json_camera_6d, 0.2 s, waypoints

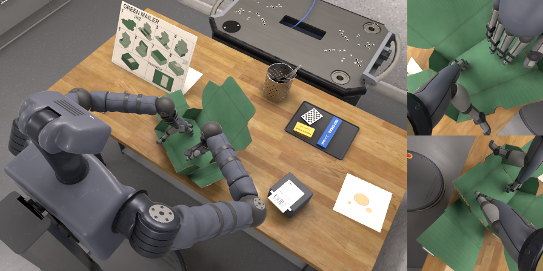R 16 120 1425, 31 79 52, -57 -28 77, 23, tips 56 104 74, 26 141 100, 4 143 112, -18 144 98, -40 123 85. L -123 20 1519, -35 70 62, -74 20 -64, 96, tips 15 36 106, 21 -130 107, 4 -127 108, -13 -131 104, -30 -124 85. Base. Camera 2063, 0 -55 -83
{"right": {"position": [0.016, 0.120, 1.425], "rotation": [-0.756, 0.541, -0.368, -0.575, -0.280, 0.769], "gripper": 0.023, "thumb": [0.056, 0.104, 0.074], "index": [0.026, 0.141, 0.100], "middle": [0.004, 0.143, 0.112], "ring": [-0.018, 0.144, 0.098], "little": [-0.040, 0.123, 0.085]}, "left": {"position": [-0.123, 0.020, 1.519], "rotation": [0.573, 0.685, -0.450, -0.741, 0.199, -0.641], "gripper": 0.096, "thumb": [0.015, 0.036, 0.106], "index": [0.021, -0.130, 0.107], "middle": [0.004, -0.127, 0.108], "ring": [-0.013, -0.131, 0.104], "little": [-0.030, -0.124, 0.085]}, "base": [0.000, 0.000, 0.000]}

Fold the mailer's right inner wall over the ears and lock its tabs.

{"right": {"position": [0.005, 0.120, 1.420], "rotation": [-0.871, 0.404, -0.278, -0.425, -0.341, 0.838], "gripper": 0.027, "thumb": [0.055, 0.105, 0.074], "index": [0.027, 0.143, 0.097], "middle": [0.004, 0.152, 0.103], "ring": [-0.018, 0.144, 0.098], "little": [-0.040, 0.123, 0.085]}, "left": {"position": [-0.126, 0.024, 1.523], "rotation": [0.574, 0.683, -0.453, -0.730, 0.174, -0.661], "gripper": 0.096, "thumb": [0.016, 0.036, 0.107], "index": [0.021, -0.130, 0.107], "middle": [0.004, -0.133, 0.108], "ring": [-0.013, -0.131, 0.104], "little": [-0.031, -0.125, 0.084]}, "base": [0.000, 0.000, 0.000]}
